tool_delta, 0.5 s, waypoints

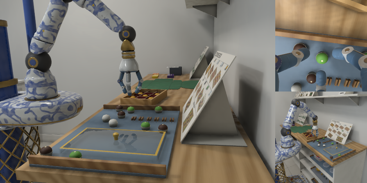R -40 208 1084, 1 100 1, 82 -1 -58, 43, tips 0 -29 147, 25 15 147, -26 15 147. Base. Camera 307, -1 19 98, 100 4 0

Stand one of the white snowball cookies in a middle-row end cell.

R344508507500499526501t500500500i500500500m501500500 B500500500
